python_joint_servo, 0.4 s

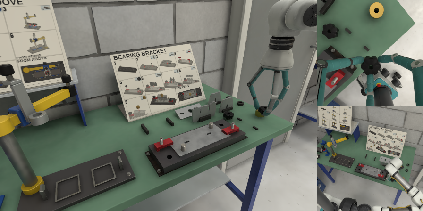R joints 91 74 -77 133 94 -97 -134, 453 -317 916, 0 0 -100, -97 -23 0, 35, tips 0 -22 199, 21 13 199, -22 13 200. Torso joints 280. Base. Camera 142 244 1225, 80 -39 -46, -47 -88 -6
arm.servo_j([1.580, 1.289, -1.343, 2.325, 1.644, -1.699, -2.333])
arm.gripper.move(0.035)
arm.move_thumb(0.000, -0.022, 0.199)
arm.move_index(0.021, 0.013, 0.199)
arm.move_middle(-0.022, 0.013, 0.200)
torso.move(0.280)
base.move(0.000, 0.000, 0.000)

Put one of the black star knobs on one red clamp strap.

arm.servo_j([1.619, 1.022, -1.350, 2.288, 1.667, -1.728, -2.309])
arm.gripper.move(0.020)
arm.move_thumb(0.000, -0.012, 0.196)
arm.move_index(0.007, 0.005, 0.194)
arm.move_middle(-0.008, 0.005, 0.195)
